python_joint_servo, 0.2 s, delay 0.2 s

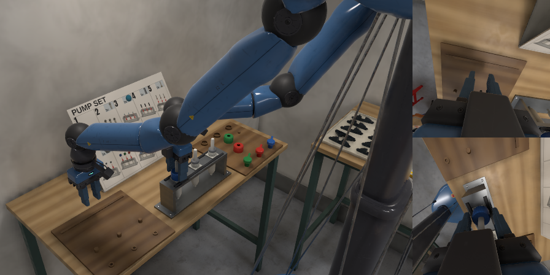R joints -47 28 60 0 -87 -33, 432 167 930, 1 1 -100, 98 -17 1, 50. L joints 20 32 44 0 -76 -20, 573 394 887, 0 0 -100, 0 -100 0, 30. Torso joints 845. Base. Camera -261 859 1710, 53 -64 -55, -76 -65 2
right.servo_j([-0.828, 0.481, 1.045, 0.000, -1.513, -0.568])
right.gripper.move(0.050)
left.servo_j([0.349, 0.561, 0.773, 0.002, -1.333, -0.353])
left.gripper.move(0.030)
torso.move(0.845)
base.move(0.000, 0.000, 0.000)

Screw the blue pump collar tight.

right.gripper.move(0.044)
